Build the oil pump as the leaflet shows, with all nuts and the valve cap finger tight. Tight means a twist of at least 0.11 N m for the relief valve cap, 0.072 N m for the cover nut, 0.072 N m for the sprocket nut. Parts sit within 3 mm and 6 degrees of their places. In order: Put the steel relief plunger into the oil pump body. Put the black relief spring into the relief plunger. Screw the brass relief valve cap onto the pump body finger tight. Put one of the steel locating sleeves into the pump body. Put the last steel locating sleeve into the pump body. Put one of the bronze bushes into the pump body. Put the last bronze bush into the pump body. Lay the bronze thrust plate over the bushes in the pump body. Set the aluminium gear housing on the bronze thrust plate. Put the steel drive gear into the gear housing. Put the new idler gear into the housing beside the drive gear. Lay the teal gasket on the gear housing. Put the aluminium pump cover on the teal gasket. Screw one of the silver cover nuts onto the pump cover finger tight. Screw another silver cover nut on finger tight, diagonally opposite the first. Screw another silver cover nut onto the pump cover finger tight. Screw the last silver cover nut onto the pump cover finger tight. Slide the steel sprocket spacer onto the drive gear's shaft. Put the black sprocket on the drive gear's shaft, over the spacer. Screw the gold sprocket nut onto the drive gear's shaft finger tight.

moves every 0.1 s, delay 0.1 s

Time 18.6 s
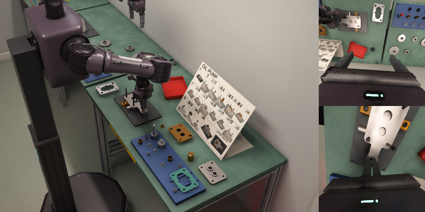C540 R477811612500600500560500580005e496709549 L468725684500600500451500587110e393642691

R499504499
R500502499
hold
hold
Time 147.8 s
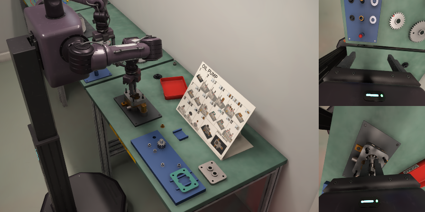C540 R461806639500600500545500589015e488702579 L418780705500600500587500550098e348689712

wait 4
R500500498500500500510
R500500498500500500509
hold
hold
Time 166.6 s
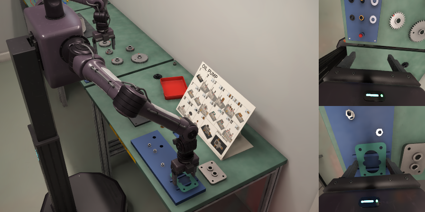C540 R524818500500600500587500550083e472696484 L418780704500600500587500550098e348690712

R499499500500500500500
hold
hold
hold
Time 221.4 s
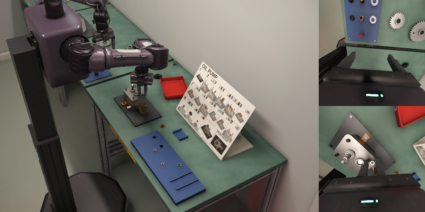C540 R475801629500600499600500494021e494702565 L418780705500600500587500550098e348689712

R500499498501442500500
R499499498500442500500e498483509
R500499499500441500500
R500499499500442500500e496481512
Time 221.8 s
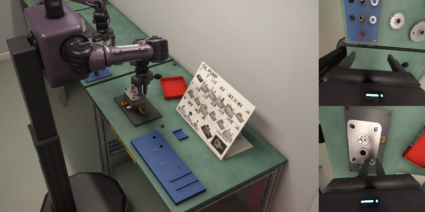C540 R475801629500600500567500574021e494695568 L418780705500600500587500550098e348690712

R499499498500442500500
R499499498501442500500
R500500498501442500500e494482511
R500499499500442500500
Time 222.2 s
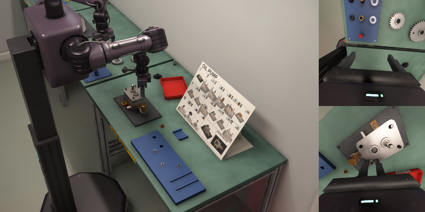C540 R475801629500600500473500596021e491685573 L418780705500600500587500550098e348689712

R499499499500442500500
R500499498500442500500e495491507
R500499498500442500500e497496504
R500499498500442501500e499498501
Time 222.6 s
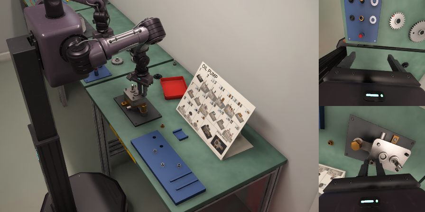C540 R475801629500600499408501539021e489680577 L418780705500600500587500550098e348689712

R499500498500441501500e499501502
R499500499501442500500e500503501
R499499499501442500500e501502499
R500499499500443500500e499500502
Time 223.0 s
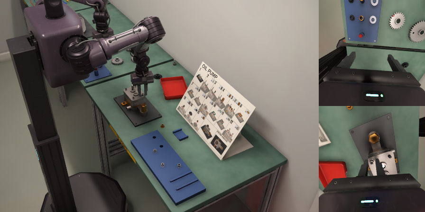C540 R475801629500600500412500453021e489680576 L418780705500600500587500550098e348689712

R500499499500450500500e500505501
R499499499500460500479e503509497
R499500498500477500500
hold
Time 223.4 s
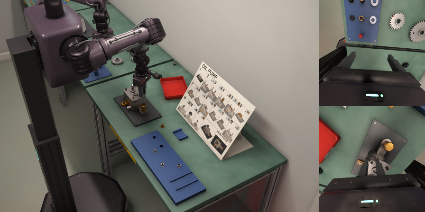C540 R475801629500600500462500407021e490681576 L418780705500600500587500550098e348689712

R500499498500499500500
hold
hold
hold
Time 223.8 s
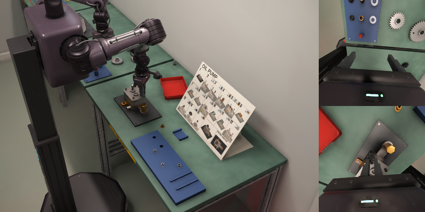C540 R475801629500600500465500406012e490681576 L418780705500600500587500550098e348689712

hold
R500499498500524500500
R500499498500549500500
R500499498500556500500
R499499498500556500500
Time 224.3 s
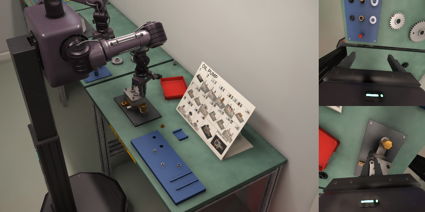C540 R475801629500600500426500433012e492687572 L418780705500600500587500550098e348689712

R499499498500557500500
R499499498500557500500
R499499498500557500500
R499499498500556500500e501516495
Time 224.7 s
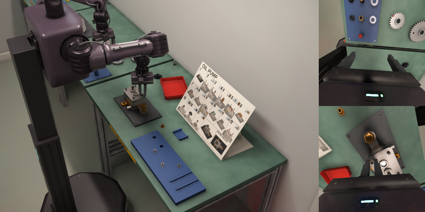C540 R475801629500600500400500503012e493693569 L418780705500600500587500550098e348689712

R499499498500556500500
R499499498500557500500
R499499498500557500500
R499499498500556500500e499512498
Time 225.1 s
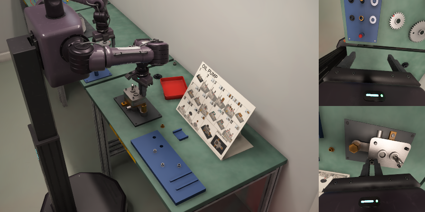C540 R475802629500600500447500585012e494702564 L418780705500600500587500550098e348689712

R499499498500556500500
R499499499500557500500
R499499499499557500500e498506502
R499499499500556500500e499499504
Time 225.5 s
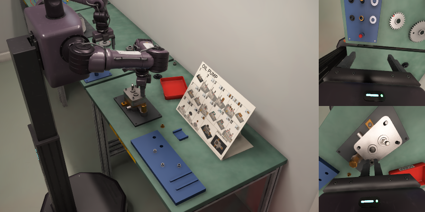C540 R475802629500600500531500595012e494707563 L418780705500600500587500550098e348690712

R499499499500556500500e499499504
R499499499500557500500e499499504
R499499499500557500500e499500503
R499499499500557500500e499500503
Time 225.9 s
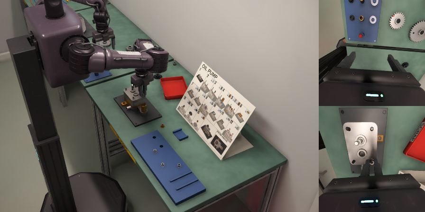C540 R475802629500600500593500538012e494706563 L418780705500600500587500550098e348689712

R499499499500557500500e499502502
R499499499500557500500e500499501
R499499499500557500500e500500500
R499499499500553500500
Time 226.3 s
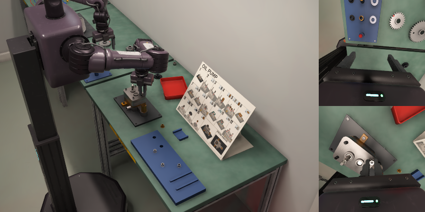C540 R475802629500600499589500454012e494706563 L418780705500600500587500550098e348690712

R499499499500534500500
R499499499501513500500
hold
hold
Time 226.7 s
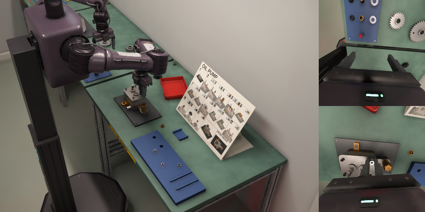C540 R475802629500600500564499423013e493708562 L418780705500600500587500550098e348690712

R499499498500501501510
R499499498500501501508
R499499498500500500500
hold
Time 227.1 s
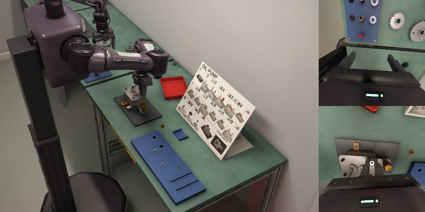C540 R475802629500600500563500423014e493708562 L418780705500600500587500550098e348690712

hold
hold
R501497499
R501493498500499500500
